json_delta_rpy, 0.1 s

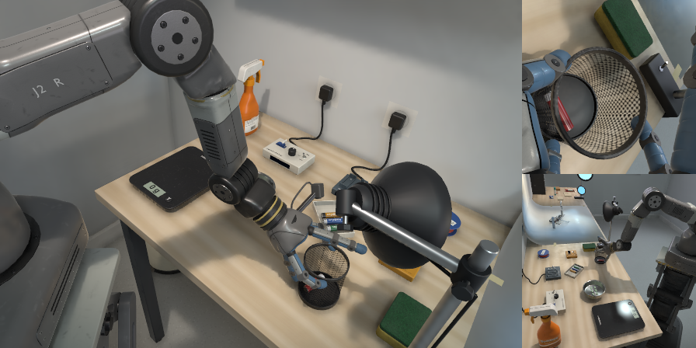R 96 -488 842, -35 -73 -59, -90 45 -1, 71, tips 0 -47 123, 83 0 119, 0 38 122, -80 0 120. Camera -284 -302 1357, 78 -11 -62, -9 -99 7

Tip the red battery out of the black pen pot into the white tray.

{"arm": {"position": {"x": 0.9, "y": -1.8, "z": 5.5}, "rotation": {"roll": 0.7, "pitch": -1.2, "yaw": -0.5}, "grip": 0.45}}
